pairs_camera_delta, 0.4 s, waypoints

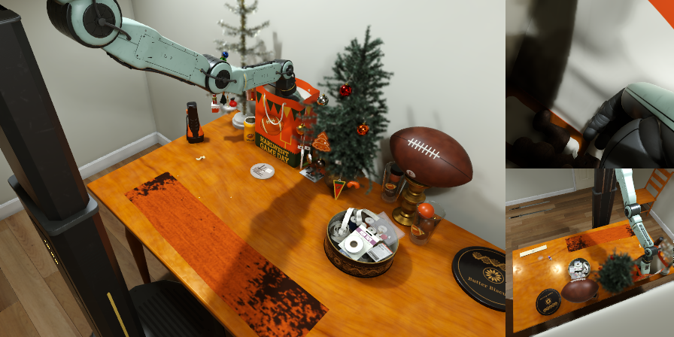R 153 -172 1532, -13 93 35, 74 -14 66, 51, tips 19 21 148, 27 91 150, 5 91 150, -16 92 146. Camera 1759, 0 -77 -64

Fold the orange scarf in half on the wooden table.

position x=+0 y=-111 z=-93 rotation rx=+0.0 ry=+0.0 rz=+0.0 grip=+1 thumb thumb_x=+0 thumb_y=+0 thumb_z=+0 index index_x=+0 index_y=+1 index_z=+0 middle middle_x=+0 middle_y=+0 middle_z=+0 ring ring_x=+0 ring_y=+0 ring_z=+0
